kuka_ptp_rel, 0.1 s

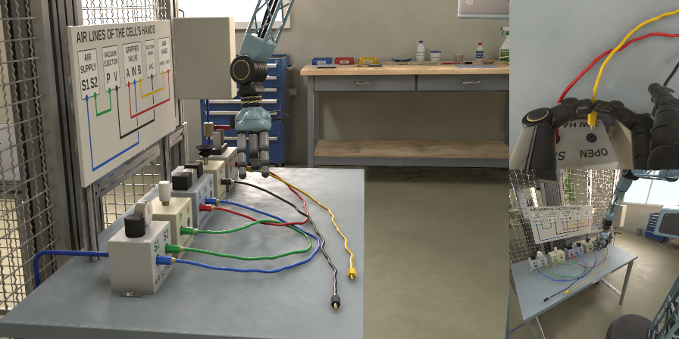R joints 40 75 7 83 1 30 -117, 633 -354 56, -3 19 -98, 21 96 18, 0, tips 0 -13 158, 30 100 173, 0 9 161, -30 102 173. Torso joints 864. Base. Camera 874 1393 493, -13 -96 -24, -99 14 -2

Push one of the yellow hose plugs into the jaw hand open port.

PTP_REL {A1 -0.27, A2 0.76, A3 0.01, A4 -1.43, A5 -0.02, A6 0.64, A7 0.21}
GRIP(0.1)
SET_index({index_x 0.0, index_y -1.1, index_z 0.3})
SET_middle({middle_x 0.0, middle_y -1.0, middle_z -1.0})
SET_ring({ring_x 0.0, ring_y -1.9, ring_z 1.1})
